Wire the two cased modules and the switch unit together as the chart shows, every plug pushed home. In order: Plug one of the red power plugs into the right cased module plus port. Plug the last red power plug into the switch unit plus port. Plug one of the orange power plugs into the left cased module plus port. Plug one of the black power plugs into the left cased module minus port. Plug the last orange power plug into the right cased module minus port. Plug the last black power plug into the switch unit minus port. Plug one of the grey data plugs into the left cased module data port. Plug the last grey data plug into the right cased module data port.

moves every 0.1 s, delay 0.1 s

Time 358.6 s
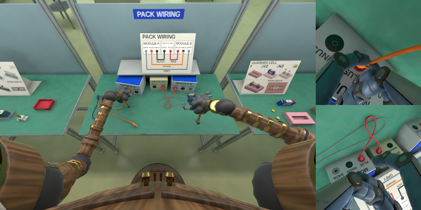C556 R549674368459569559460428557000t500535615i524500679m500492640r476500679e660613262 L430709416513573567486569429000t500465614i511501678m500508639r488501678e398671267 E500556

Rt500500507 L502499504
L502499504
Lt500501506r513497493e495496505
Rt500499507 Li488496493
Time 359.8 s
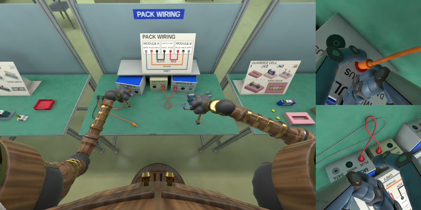C556 R549674367459569559460428557000t500535615i524500679m500492639r476500679e660614261 L431709418514572568486569429000t500465615i523504678m500507640r477504678e397670269 E500556

Li501497501r499498501
Lr501498500
Rt500499506
Lt500500507i500499500r501499500
Li500499500
Lr500499500
Rt500500507 L499498498
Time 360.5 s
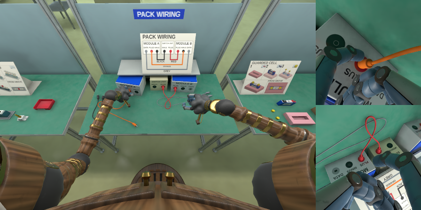C556 R549674368459569559460428557000t500535615i524500679m500492640r476500679e660614261 L431709418514572568486569429000t500465614i525501679m500508639r475501679e397671269 E500556

L499489492
L499478484t500501506
Rt500499507 L499470475500502500500
L499465467501505500500e498504479
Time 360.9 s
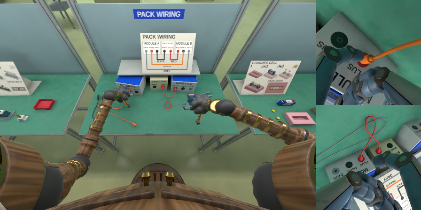C556 R549674367459569559460428557000t500535615i524500679m500492639r476500679e660613261 L431705414514572568486569429000t500465615i525500679m500507640r475500679e398672266 E500556

Rt500499506 L498464462501506499500e496503475
Rm500492487 L498466460500506499500t500500507e490500475
L498468459500507500500e470490476
L498471458500507500500e463485475
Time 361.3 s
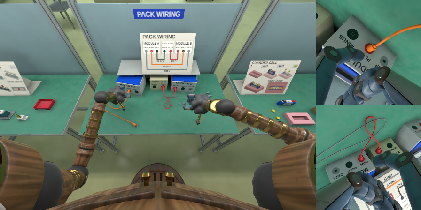C556 R549673368459569559460428557000t500535615i524500679m500492640r476500679e660613262 L431689399519571568481571432000t500465614i525500679m500508640r475500679e397673254 E500556

Rt500500507 L497473456500507499500t500501507e470487472
L498474456500507499500e474487472
L499477459500506499500t500501506e464479475
L499480463500506499500m500508487e453469478
